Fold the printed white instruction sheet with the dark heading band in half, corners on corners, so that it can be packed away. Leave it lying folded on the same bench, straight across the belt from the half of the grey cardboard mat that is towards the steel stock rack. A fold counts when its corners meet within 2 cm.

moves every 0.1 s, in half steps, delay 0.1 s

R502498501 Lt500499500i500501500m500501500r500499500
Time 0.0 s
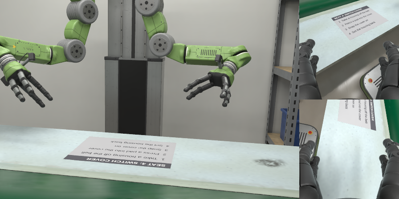C511 R407554510568567470491467406126t518426647i518574647m482574647r482426647e418517583 L551551522441552438427499569126t518574647i518426647m482426647r482574647e514508579

R507498498495490506500 L498498493505500504500t500494500i500506500m500506500r500494500
R516498489487476513500 L492498481510498510500t500488500i500512500m500512500r500488500
R523500483483462519500 L486498469515496514500t500489500i500512500m500512500r500488500
R530500480479454524500 L482498461518496516500t500491500i500511500m500511500r500489500
R533500477475446526500 L480498457522494517500t500494500i500510500m500510500r500490500
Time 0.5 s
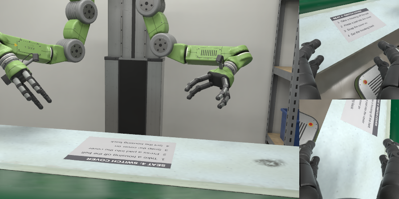C511 R411554507566572478514459410126t518426647i518574647m482574647r482426647e418517581 L549550517438553442427488567107t518562647i518439647m482439647r482561647e515508579

R537500475472440526500 L478500453525494520500t500495500i500504500m500504500r500496500
R539502472471434528500 L478502450527492521500t500495500i500504500m500504500r500496500
R542506472471430528500 L476502446528492519500t500501500i500507500m500507500r500493500
R545508471469426527500 L474504442531490519500t500492501i500521500m500521500r500479500
R546508470469422527500 L474506439534490518500t500499500i500499500m500499500r500501500
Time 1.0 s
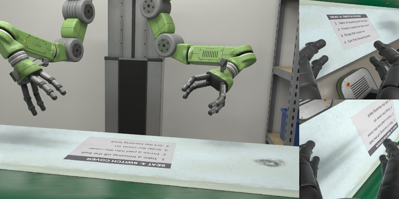C511 R421556500555584494570451448126t518426647i518574647m482574647r482426647e418516574 L542551503432555452428460556091t518556647i518449647m482449647r482551647e521509579

R546512470470420525500 L474510439535490517500t500498500i500494500m500494500r500506500
R547514468472418524500 L472512441535490514500t500502499
R548518471472416524500 L472514441536488513500i500496499m500496499r500504499
R548520471474416523500 L471516440537486511500
R548522471476418522500 L472520441537486508500
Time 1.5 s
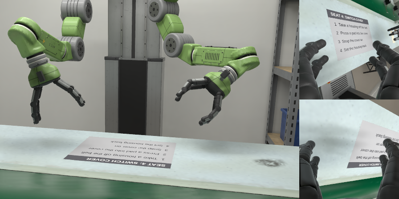C511 R433560492534594505591466523126t518426647i518574647m482574647r482426647e422514565 L534555487428559464431435532090t518553647i518447647m482447647r482553647e530508570

R546522473477418520500 L472520441536486505500
R542524475481422518500 L474518445535486504500
R540524475484426518500 L475516448533486503500
R537524478485432516500 L477516452530486500500
R535524481486436515500e514496495 L479514456526488500500e508496453
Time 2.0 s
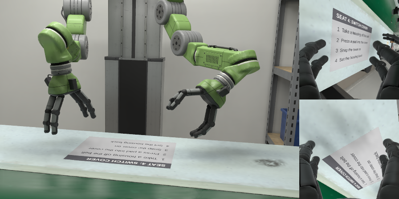C511 R443567484512599506555488582126t518426647i518574647m482574647r482426647e429512558 L527560472428566476432426501090t518553647i518447646m482447646r482553646e536506556

R531522483487442513500 L479516461522488497500
R527520485490450513500 L482522468520488497500
R517514491493466509500 L486518479514492498500
L495508491
hold
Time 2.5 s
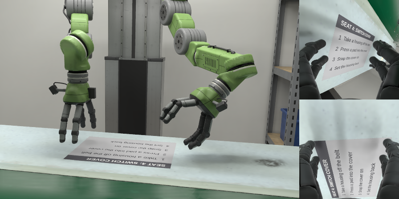C511 R450572479500600501516499599126t518426647i518574647m482574647r482426647e434511555 L523566464431570483432429482090t518553647i518447646m482447646r482553646e538504545

hold
R498498503500500500500
R499498502
L499498502
L498496503
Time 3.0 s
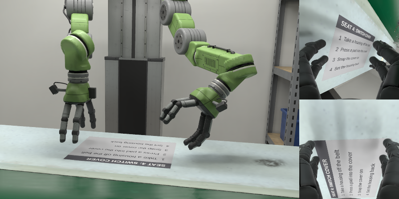C511 R450572480500600500516500599126t518426647i518574647m482574647r482426647e434511555 L523566464431570482432429482090t518553647i518447646m482447646r482553646e538504545

L498496503
hold
hold
R519522507 L496502505
R540542511500498500500 L497506508
R531544509 L495512509
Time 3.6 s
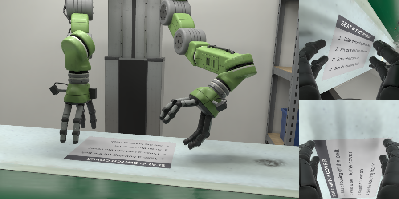C511 R451574480500600500516500599126t518426647i518574647m482574647r482426647e435511555 L523566464431570482432429482090t518553647i518447646m482447646r482553646e537504545

R511532506 L494512511500498500500
R500522503 L493514512
R498516503 L493512512
R498510503 L493510509
R498508503498500499500 L494508508
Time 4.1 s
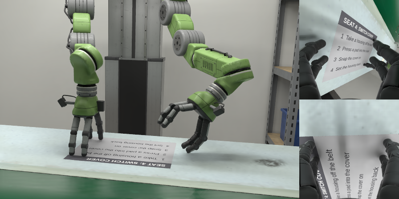C511 R456582481500600501515499599126t518426647i518574647m482574647r482426647e437510555 L522569466431570482432429482090t518553647i518447646m482447646r482553646e536506547

L496506505
hold
hold
hold
Rt500501499i500500499m500499499r500500499
Ri500503497
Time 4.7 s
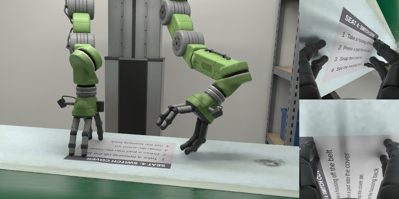C511 R456583480500600500515500599126t518426647i518575646m482575646r482426647e436511555 L521571467431570482432429482090t518553647i518447646m482447646r482553646e536506548

Rm500498500r500501500
Rt500504500i500498499m500495501r500504500
Rt500505501i500493502m500494502
Rt500505501i500492503r500505501
Rt500505501i500491502m500493502r500507501
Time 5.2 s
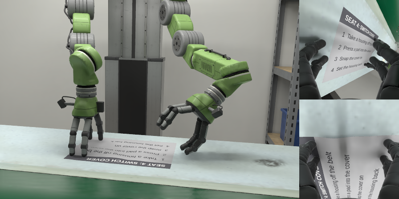C511 R456583480500600500515500599126t518429646i518573645m482574645r482428645e436511555 L521571467431570482432429482090t518553647i518447646m482447646r482553646e536506548

hold
Rt500505500i500492501m500494501r500507501 L499498502
Rt500504501m500494501r500507501
Ri500496501m500494501r500507501
Rm500493501r500507501
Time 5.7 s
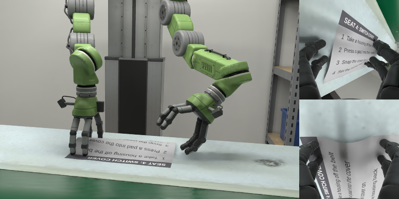C511 R456583480500600500515500599116t518434646i518566646m482569646r482435646e436511555 L521571467431570482432429482090t518553647i518447646m482447646r482553646e536506548

Ri500498501
Rm500493501
Rm500493501
Rt500501500
hold
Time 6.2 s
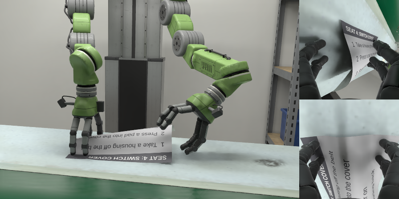C511 R456583480500600500515500599115t518435647i518566646m482564646r482437646e436511555 L521571467431570482432429482090t518553647i518447646m482447646r482553646e536506548

hold
hold
hold
hold
hold
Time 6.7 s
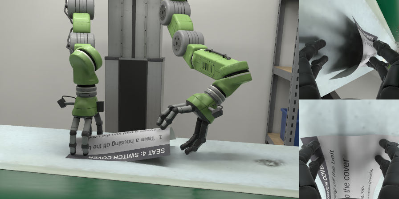C511 R456583480500600500515500599115t518435647i518566646m482563646r482437646e436511555 L521571467431570482432429482090t518553647i518447646m482447646r482553646e536506548

hold
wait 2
L488506503
L478510506
L464510507
L457502507
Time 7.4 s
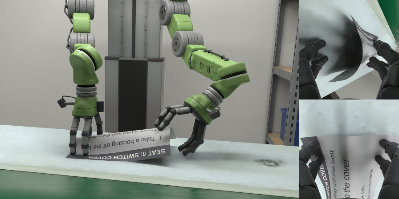C511 R456583480500600500515500599115t518435647i518566646m482563646r482437646e436511555 L519572468431570482432429482090t518553647i518447646m482447646r482553646e535506548

L450500509
L453498509
L470498507
L488498503
hold
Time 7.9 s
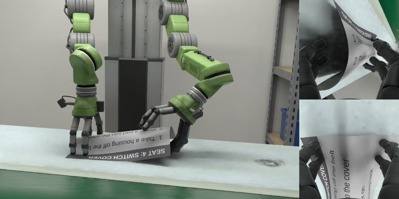C511 R456583480500600500515500599115t518435647i518566646m482563646r482437646e436510555 L508572469431570482432429482090t518553647i518447646m482447646r482553646e531508553

L500498500
Rt500498500i500501501m500503501r500496501
Rt500492499i500507500m500510500r500489500 L493492502
Rt500488499i500510500m500514500r500485499 L488484503
Rt500490499i500509499m500511499r500488498 L482476504
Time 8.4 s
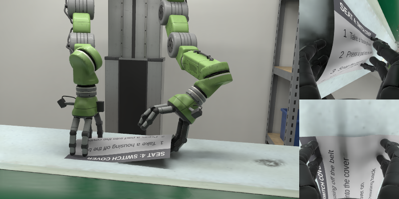C511 R456583480500600500515500599124t518430646i518570646m482571646r482430646e436510555 L507571469431570481432429482090t518553647i518447646m482447646r482553646e531508553

Rt500494500i500506500m500506499r500493499 L481468505
R498504506500500497500t500500501r500500501 L479460504500502500500
R497504508499500492500t500501500i500501500r500504502 L478456506
R496504505498500486500i500496501m500501500r500506502 L472452506500504500500
R495502504498500483500t500503500i500495501m500498501 L465448506
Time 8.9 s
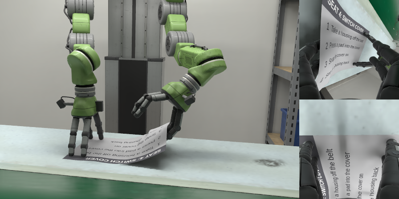C511 R456583481504600499515500599126t518423646i518579646m482579646r482423646e436511555 L502562470431570482432429482090t518553647i518447646m482447646r482553646e529507556

R494502505497500480500t500504501i500493501m500496501 L455450506
R494500505497500478500i500493501m500496500 L447456510500502500500
R494500505497500475500t500505502i500493502m500498500 L440468512
R494500505497500475500i500494502 L436482511502504501500
R495500504497500478500t500505502 L431500510
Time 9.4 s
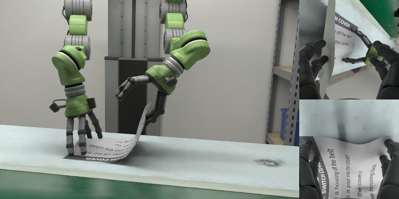C511 R455582481523597496516500599126t518424646i518575645m482574646r482426647e432513559 L489551472432571483431430484090t518553647i518447646m482447646r482553646e526505560

R498502503498500483500 L433516511
R498504503499500489500i500495502 L436530511499502502500
R496502505501500493500 L441536510
R491490505t500504501 L458530508
R478474508i500495502 L474522505
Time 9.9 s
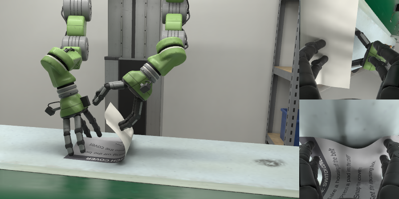C511 R454581481533594495516500599126t518426646i518573646m482575646r482426647e429514561 L473557475431571485431429485090t518553647i518447646m482447646r482553646e523506561

R458458515t501501501i500499501 L479516504
R440454529t500498500i500503500 L477516507500502500500
R435460548t500497499 L475518509
R439470566i500502499 L475520506500502500500
R455482584 L475520506
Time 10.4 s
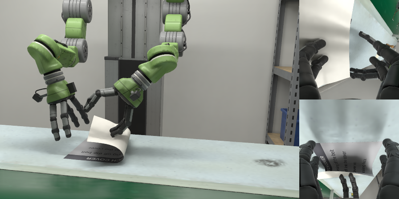C511 R442571488534594494516500599126t518427647i518574647m482574647r482426647e426516567 L466563476431571486431429485090t518553647i518447646m482447646r482553646e522507561

R473492593 L476518504497502500500
R495498598 L477520507
R512502595 L478516506500502500500
R528506588501498498500 L482514504500502500500
R537508574 L488510503
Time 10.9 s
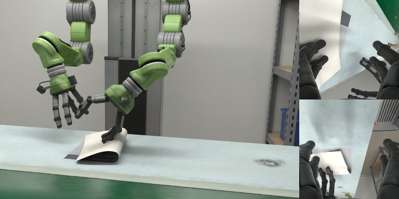C511 R439570512533594494516500599126t518426646i518574647m482574647r482426647e427519590 L460567477430570487431429487090t518553647i518447646m482447646r482553646e521508559

R527506544 L493506502
hold
R500500503
L500498500
hold
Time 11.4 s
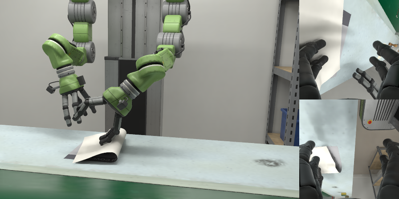C511 R443571520534594495515500599126t518426646i518574647m482574647r482426647e428519599 L459569477430570487431429487090t518553647i518447646m482447646r482553646e520508559

hold
hold
hold
L492498514500512500500
R506500499 L483500525500524500500
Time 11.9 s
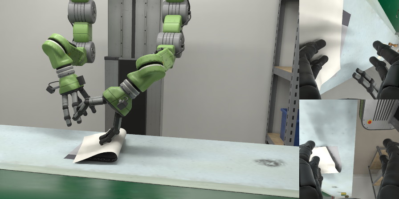C511 R443571520534594495515500599126t518426646i518574647m482574647r482426647e428519599 L458569478430570488431429488090t518553647i518447646m482447646r482553646e520508559

R538502494 L482506527500526500500
R570506488 L484512523500522500500
R575512487 L491514515500514500500
R562518492 L497516510500508500500
R545524497 L499514504
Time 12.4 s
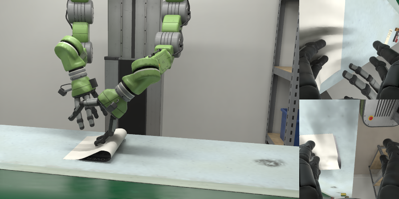C511 R456573517534594495515499599126t518426646i518574646m482574647r482426647e427519597 L455571483429571501429429501090t518553647i518447646m482447646r482553646e519508555

R532528497 L500512503
R517528498
R504528501 L500502500
R500522503
R502514501 Lm500498500
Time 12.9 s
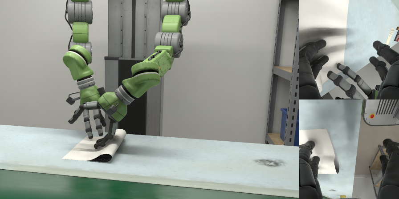C511 R461581516534594495515499599126t518426646i518574646m482574647r482426647e426519595 L455573483429571501429429502089t518553647i518448646m482448646r482553646e519508554

R500506500 Li500498500
R500506503
hold
Li500498500m500497500
Rt501500501 Li500497500
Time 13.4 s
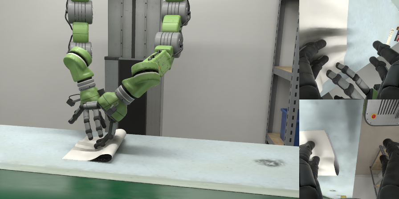C511 R461581516534594494515501599126t518426646i518574646m482574647r482426647e426519596 L455573483429571501429429502089t518553647i518448646m482448646r482553646e519508554

L500498503
L500480503
L502458501
L508444493502498501500i500500501m500500501
L514442488502494501500i500501500m500501500
Rt501502500 L518458486500494500500
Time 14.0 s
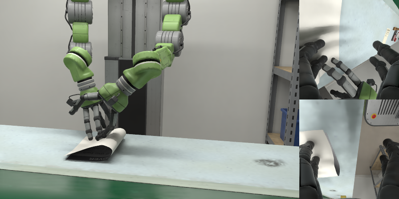C511 R461581516534594493515501599126t518424646i518574646m482574647r482426647e426519596 L456565483429571500429429500092t518553647i518445647m482445647r482553646e519507556

L518476486500494500500
Rt502503501 L518492483500494500500
L521504486500494500500
Rt501504501 L531524489
L543542493
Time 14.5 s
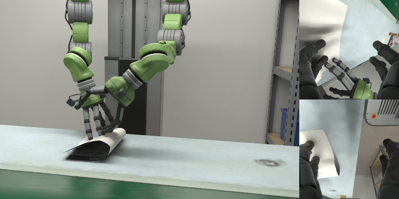C511 R462581516534594494515501599126t519425646i518574646m482574647r482426647e426519596 L461562478429571496430429496091t518553647i518447647m482447647r482553646e520506556

L545544494
Rt501504502 L541540496
L532532497
L524524498
R499504504 L516518499
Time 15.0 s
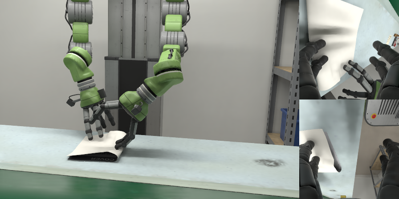C511 R462581516534594494515501599126t519425646i518574646m482574647r482426647e426519596 L471572477429570497430429496090t518553647i518447647m482447647r482553646e522507553

Rt501504502 L507512501
L503508500
Rt501505502 L502502501i500497500
L500482503i500495500m500496500
L498462496m500495500
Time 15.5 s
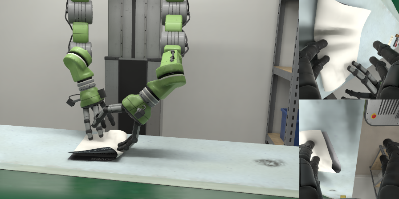C511 R462581516534594494515501599126t519425647i518574646m482574647r482426647e426519595 L473573477429571496429429496088t518553647i518450647m482450647r482553646e523507552

L492456468
L485468441i500500499m500499500
L482490423i500501500m500501500
Rt500504501 L483514427
L494528455
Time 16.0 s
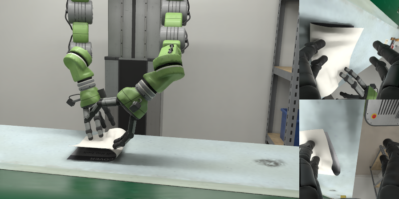C511 R461581516534594493515502599126t519426647i518574646m482574647r482426647e426519596 L470567464429570497430429496091t518553647i518446646m482446647r482553646e522503542

L505532484
L509528502
L505520504
hold
L500502503
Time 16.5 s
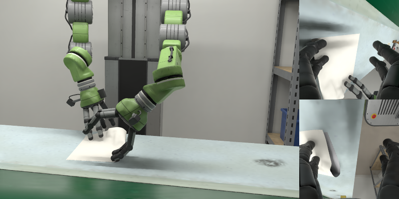C511 R462581516534594493515501599126t518426646i518574646m482574647r482426647e426519596 L470574460429571496430429496088t518553647i518449647m482449647r482553646e521501534

L499484502i500497500m500497500
Rt501504502 L498464509i500496499
L503458545i500498500
L508468587e509530600
L510484609
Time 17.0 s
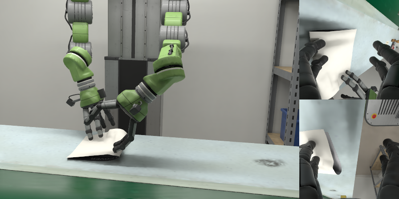C511 R461581516534594493515502599126t518427647i518574646m482574647r482426647e426519596 L471567465430571496429430496091t518553647i518446647m482447647r482553646e521502540

L508494610i500501500
Rt501503501 L508508610
L510520601
L511530564
L510534526
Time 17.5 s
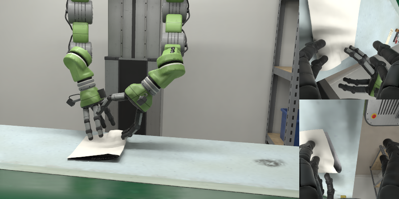C511 R461581516534594493515501599126t518426647i518574646m482574647r482426647e426519596 L474569492430571496429430496091t518553647i518447647m482446647r482553646e524508568

L508530503502500501500
L503522500
Rt501503501 L502516501m500498500
L499506504i500496500
L500480503m500495500
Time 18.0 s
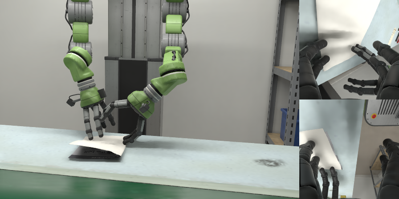C511 R462581516534594493515501599126t518426647i518574646m482574647r482426647e426519596 L476574493429571496429429496087t518553647i518450647m482450647r482553646e524509570

L499460502i500495500
L500466500m500496499
Li500499500m500499500
L499498502i500501500m500501500
hold
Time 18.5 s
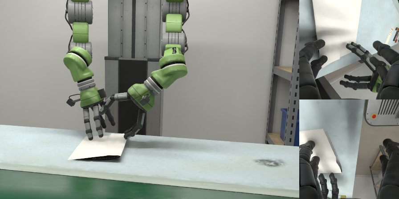C511 R461581516534594493515501599126t518426647i518574646m482574647r482426647e426519596 L476568493429571496430429496092t518553647i518446647m482445647r482553646e524508571

hold
hold
R499486504 L500480503t500503500i500497500m500497500r500503500
R498464506 L502458501t500509500i500492500m500492500r500509500
R491442505t500500499 L510440500t500512500i500486500m500486500r500514500
R479434514t499498499 L521434499t500514501i500483500m500483500r500517500
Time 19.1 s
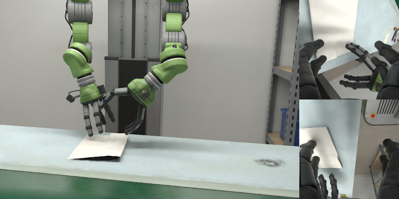C511 R461576516534594494515500599126t519429648i518574646m482574647r482426647e426519596 L476563493429571496430429496102t518559647i518441647m482441647r482558647e524507572

R464434523t499497499 L537434498t500512500r500513500
R453440532 L549440495
R447450535 L556450493t500504499
R449462534 L555460492t500501500
R459474527 L543472493e504496485
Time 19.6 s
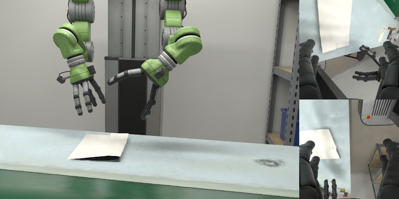C511 R450561523534594494515500599126t518426646i518574646m482574647r482426647e427518601 L487547492429570496430429496126t518574647i518426647m482426647r482574647e525502571

R471484518 L531484496
R484492511 L517494498
hold
hold
hold
